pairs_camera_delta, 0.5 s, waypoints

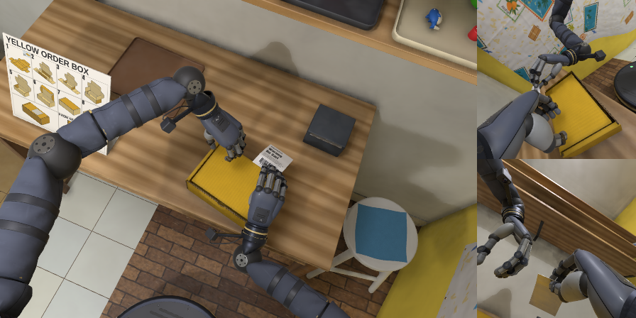R 69 28 916, 22 -79 58, 19 -55 -82, 0, tips 15 40 124, 21 53 125, 5 52 125, -13 48 121, -27 50 109. L -46 -21 953, -7 40 91, -82 -54 17, 34, tips 15 -23 124, 21 -72 125, 4 -71 125, -12 -72 122, -27 -75 109. Base. Camera 1812, 8 -40 -91

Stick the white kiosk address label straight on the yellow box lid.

R: position x=-71 y=+40 z=+2 rotation rx=+0.0 ry=+0.5 rz=+1.1 thumb thumb_x=+0 thumb_y=+3 thumb_z=-1 index index_x=+0 index_y=-2 index_z=-1 middle middle_x=+0 middle_y=-1 middle_z=-1 ring ring_x=+0 ring_y=+0 ring_z=+0 little little_x=+0 little_y=+1 little_z=+0 | L: position x=+0 y=+0 z=+0 grip=+1 thumb thumb_x=+0 thumb_y=+0 thumb_z=+0 index index_x=+0 index_y=+0 index_z=+0 middle middle_x=+0 middle_y=+0 middle_z=+0 ring ring_x=+0 ring_y=-1 ring_z=+0 little little_x=+0 little_y=+0 little_z=+0 | base forward=+0 left=+0 turn_left=+0.0
